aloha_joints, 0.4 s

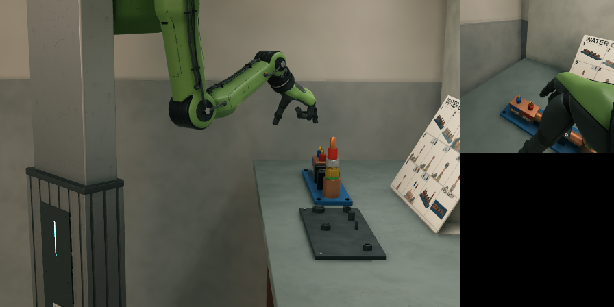R joints 1 2 113 -71 41, 517 -153 189, 22 36 -91, 85 -52 0, 70, tips 15 -11 123, 15 105 124, 6 44 74, -10 40 66. Torso joints 914. Base. Camera -1082 -1558 560, 68 71 -22, 72 -69 1
[0.023, 0.040, 1.976, -1.237, 0.711, 0.73, 0.015, -0.011, 0.123, 0.015, 0.105, 0.124, 0.006, 0.044, 0.074, -0.010, 0.040, 0.066, 0.914, 0.000, 0.000, 0.000]

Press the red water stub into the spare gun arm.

[0.020, 0.031, 1.989, -1.247, 0.702, 0.74, 0.015, -0.012, 0.123, 0.015, 0.105, 0.124, 0.006, 0.044, 0.074, -0.010, 0.040, 0.065, 0.914, 0.000, 0.000, 0.000]
